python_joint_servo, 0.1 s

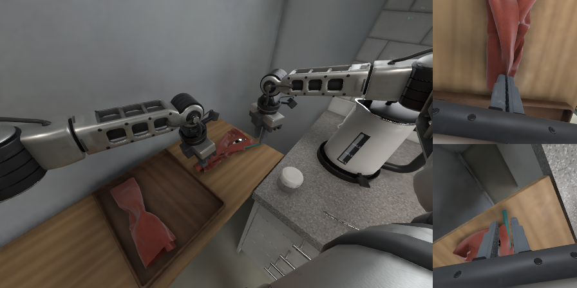R joints 95 60 -111 92 -88 73 -64, 462 -345 41, 0 0 -100, -100 -9 0, 21. L joints 82 -2 -95 75 -97 75 6, 432 -112 38, 4 -13 -99, -95 -30 0, 2. Torso joints 479. Base. Head -22 45. Camera 115 -30 444, 66 -27 -71, -37 -93 0
right.servo_j([1.664, 1.048, -1.939, 1.606, -1.533, 1.281, -1.120])
right.gripper.move(0.021)
left.servo_j([1.439, -0.038, -1.665, 1.309, -1.687, 1.312, 0.097])
left.gripper.move(0.002)
torso.move(0.479)
base.move(0.000, 0.000, 0.000)
head.move(-0.384, 0.785)

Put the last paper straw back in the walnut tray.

right.servo_j([1.648, 1.050, -1.941, 1.597, -1.539, 1.266, -1.129])
left.gripper.move(0.000)
head.move(-0.383, 0.785)
